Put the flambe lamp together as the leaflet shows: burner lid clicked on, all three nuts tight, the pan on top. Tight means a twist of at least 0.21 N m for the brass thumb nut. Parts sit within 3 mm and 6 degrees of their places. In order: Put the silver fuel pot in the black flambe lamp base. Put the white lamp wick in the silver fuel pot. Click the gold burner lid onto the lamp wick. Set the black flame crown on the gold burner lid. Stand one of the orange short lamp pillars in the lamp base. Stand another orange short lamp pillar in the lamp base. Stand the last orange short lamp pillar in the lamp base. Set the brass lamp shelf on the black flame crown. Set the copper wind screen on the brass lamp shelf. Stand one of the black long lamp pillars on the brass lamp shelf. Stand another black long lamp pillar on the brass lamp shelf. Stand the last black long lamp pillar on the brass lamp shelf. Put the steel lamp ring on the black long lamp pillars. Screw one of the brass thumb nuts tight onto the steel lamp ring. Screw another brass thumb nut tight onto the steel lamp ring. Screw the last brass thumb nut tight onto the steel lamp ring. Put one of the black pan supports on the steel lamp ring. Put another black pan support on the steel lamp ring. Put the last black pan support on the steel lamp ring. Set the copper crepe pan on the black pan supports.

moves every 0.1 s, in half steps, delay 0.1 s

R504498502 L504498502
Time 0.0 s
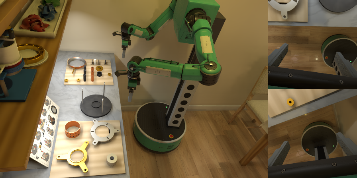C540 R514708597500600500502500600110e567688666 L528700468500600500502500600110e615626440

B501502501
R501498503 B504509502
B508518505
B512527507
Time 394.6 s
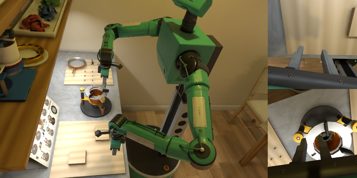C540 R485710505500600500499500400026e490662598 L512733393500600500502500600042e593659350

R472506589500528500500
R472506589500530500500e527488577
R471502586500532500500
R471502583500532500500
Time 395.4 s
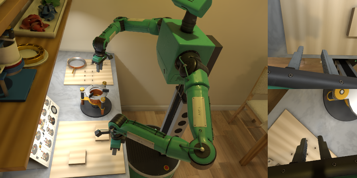C540 R471714543500600499450499414026e505659628 L512733393500600500502500600042e593659350

R479514579500534500500
R479514576500534500500
R479512576502534501500
R478510573502532501500
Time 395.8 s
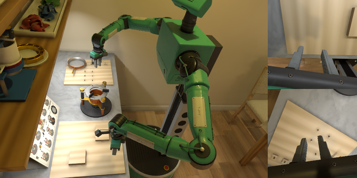C540 R467717557500600500431499427026e513657639 L512733393500600500502500600042e593659350

R479510572500532500500
R480510575500534500500
R479508576500534500500e529484529
R478510581500534500500
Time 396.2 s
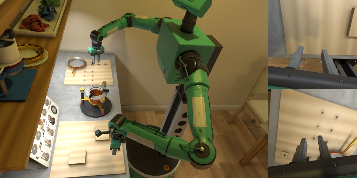C540 R461719576500600499414500450026e520655646 L512733393500600500502500600042e593659350

R477512582500534500500
R475514584500532500500
R471514586502530501500
R474514585502528501500
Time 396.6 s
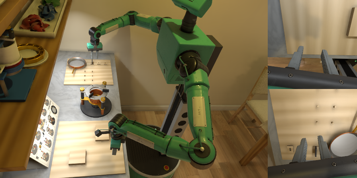C540 R455723594500600500404500472026e527652651 L512733393500600500502500600042e593659350

R478516583500524500500
R478518583500518500500
R476522579500510500500
R482538561
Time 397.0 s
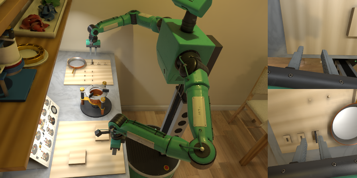C540 R450727610500600499401500483026e530652653 L513733393500600500502500600042e593659350

R489552539e495510494
R494552518502500501500
R498542506
R500532500
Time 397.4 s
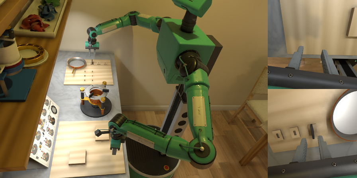C540 R448739616500600500401500483026e529655652 L512733393500600500502500600042e593659350

R501522498
R503516500
R503512500
R503506500
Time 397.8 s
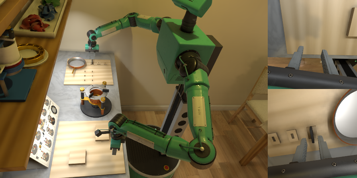C540 R448742616500600500401500483026e529656651 L512733393500600500502500600042e593659350

hold
hold
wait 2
R502498497
hold
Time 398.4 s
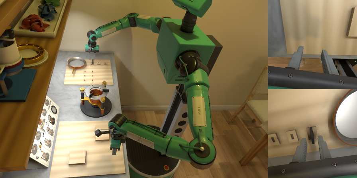C540 R448742615500600500401500483026e529657651 L512733393500600500502500600042e593659350

hold
hold
R503500500
R502504501
R502508501
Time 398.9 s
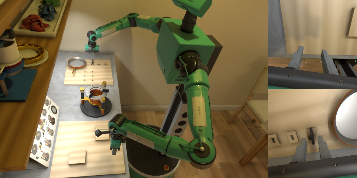C540 R448743615500600500401500483026e529657651 L512733393500600500502500600042e593659350

R503512500
R503514500
R502516501
R502518501
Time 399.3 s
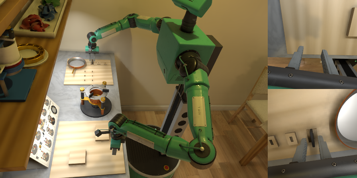C540 R448746615500600500401500483026e528658650 L512733393500600500502500600042e593659350

R502518501
R502514501
R503512500
hold
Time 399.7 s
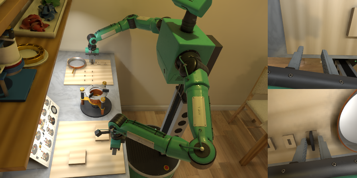C540 R448750615500600500401500483026e528660649 L512733393500600500502500600042e593659350

R501502498
hold
hold
R502498501499500502474
hold
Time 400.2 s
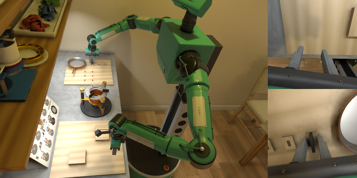C540 R448751615500600500401500483026e528660649 L512733393500600500502500600042e593659350

R503498500500500500500
hold
hold
hold
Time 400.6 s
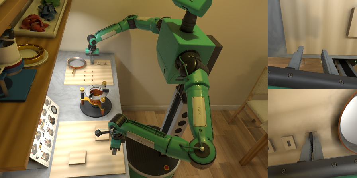C540 R448751615500600500401500483005e528660649 L512733393500600500502500600042e593659350

R501494498
R501488498
R503478500
R503468500
R504458501500506500500
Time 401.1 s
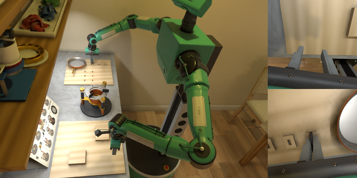C540 R448748615500600500401500483005e528659650 L512733393500600500502500600042e593659350

R506450499500512500500
R505442494500520500500
R505440486500528500500
R507446473500532500500e496482502
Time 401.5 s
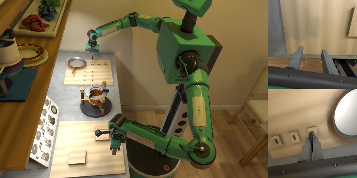C540 R449737614499600500400499495005e530655653 L512733393500600499502500600042e593659350

R509454457498534499500
R511466448498534499500
R512478444500534500500
R512482444500534500500
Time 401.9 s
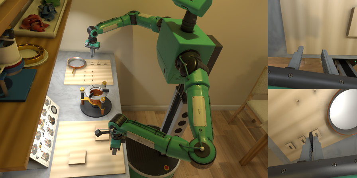C540 R451728605500600499402500521005e528653652 L512733393500600500502500600042e593659350

R511484448500536500500
R510486450500536500500
R510488453500534500500
R508488456500534500500
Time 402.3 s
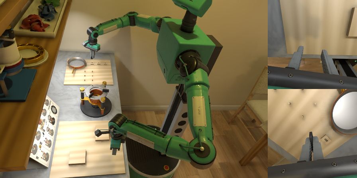C540 R452725593500600500411500546005e525655649 L512733393500600500502500600042e593659350

R506486455498534499500
R509486454498534499500e477506483
R511488456500536500500
R511488456500536500500
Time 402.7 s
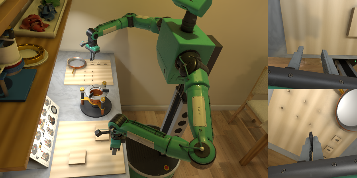C540 R454723583500600500427500568005e521657646 L512734393500600500502500600042e593659350

R511484456500534500500
R511486456500534500500
R509486457500536500500
R508486459500536500500
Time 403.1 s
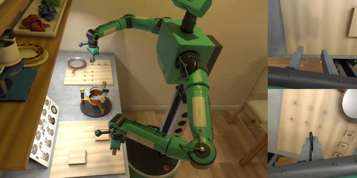C540 R456720572500600500451500587005e518659642 L512733393500600500502500600042e593659350

R509488457500534500500
R509488457500534500500
R511488458500534500500
R511488458499534502500
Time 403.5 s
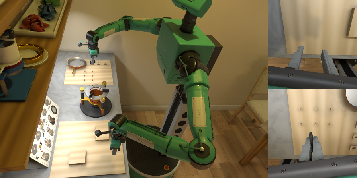C540 R457717563500600500475500597005e513662637 L512733393500600500502500600042e593659350

R509488457499536502500e479506475
R508486456500536500500
R507486458500534500500
R508488456498534499500
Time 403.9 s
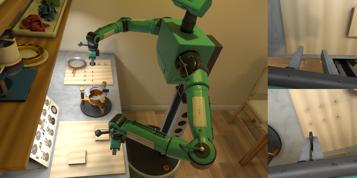C540 R458715554499600500499500600005e509663631 L512733393500600500502500600042e593659350

R511488456498536499500
R509488454500536500500
R510490453500534500500
R510490450500534500500
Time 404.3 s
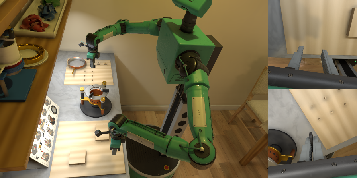C540 R460713544500600500526500597005e505666624 L512733393500600500502500600042e593659350

R510492450500534500500
R510494450499534502500
R511496448499536502500
R510496446500536500500e478510452
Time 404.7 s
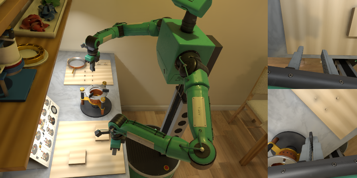C540 R462712532500600500550500587005e501670615 L512733393500600500502500600042e593659350

R512496444500534500500
R511496441500534500500
R512496437500534500500
R512496437499532502500
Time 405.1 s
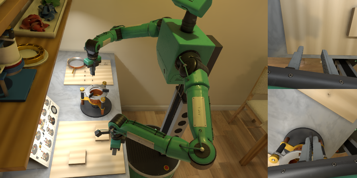C540 R464711517500600501573499568005e496673603 L512733393500600500502500600042e593659350

R511496441499528502500e479496447
R511500448500520500500e477480458
R511502456500510500500
R509510467499504502500
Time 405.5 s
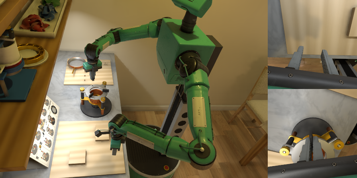C540 R466711506500600501583499556005e492672593 L513733392500600500502500600042e593659350

R507514478
R504516488
R502516497
R502514501
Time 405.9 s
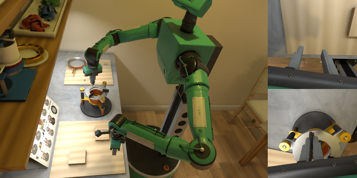C540 R467715501499600500583500555005e493674590 L512733392500600500502500600042e593659350

R502510501
hold
hold
hold
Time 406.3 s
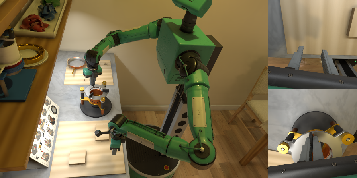C540 R467717501499600500583500555005e493674590 L512733392500600500502500600042e593659350

hold
hold
R501498506
hold
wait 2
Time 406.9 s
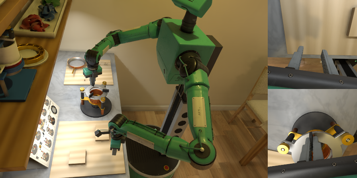C540 R466717502499600500583500555005e493674590 L512733393500600500502500600042e593659350

R503500502501502498500
R505500504
R505502504498500499500
R504502505
R504504505
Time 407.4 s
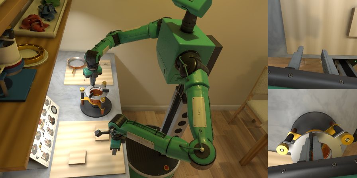C540 R467718502501600500584499555005e493675591 L512733392500600500502500600042e593659350

R502504504
R503506502
R503506502
R503508502
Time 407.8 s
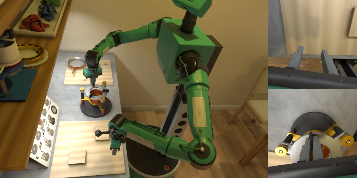C540 R467719502500600500584500555005e494676591 L512733392500600500502500600042e593659350

R503506502
R503504502
R505504504
hold
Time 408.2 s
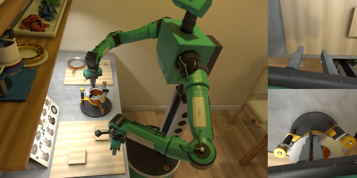C540 R467720502500600500584500555005e494676591 L512733393500600500502500600042e593659350

hold
R504504505
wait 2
R502502504501500498514
R503502502501500498512
